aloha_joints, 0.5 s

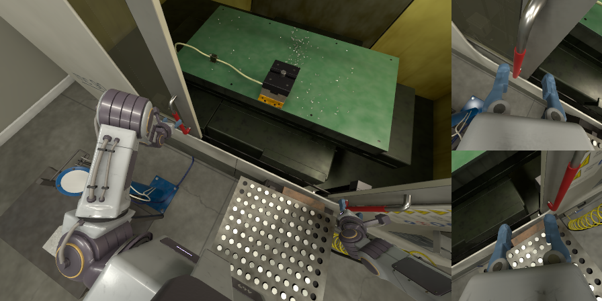R joints 126 33 -11 116 -5 45 -22, 424 -402 96, 72 -27 -64, -32 -95 4, 54. L joints 114 11 -30 109 -23 48 -2, 443 428 97, 76 27 -59, 33 -95 -2, 54. Torso joints 770. Base. Camera 210 25 718, 32 16 -93, 45 -89 0
[1.992, 0.197, -0.519, 1.897, -0.406, 0.832, -0.031, 0.75, 2.195, 0.583, -0.189, 2.024, -0.095, 0.787, -0.392, 0.75, 0.770, 0.000, 0.000, 0.000]

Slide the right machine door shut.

[1.841, 0.284, -0.444, 1.767, -0.350, 0.968, 0.005, 0.75, 1.768, 0.735, -0.240, 1.522, -0.572, 0.905, -0.501, 0.75, 0.770, 0.000, 0.000, 0.000]
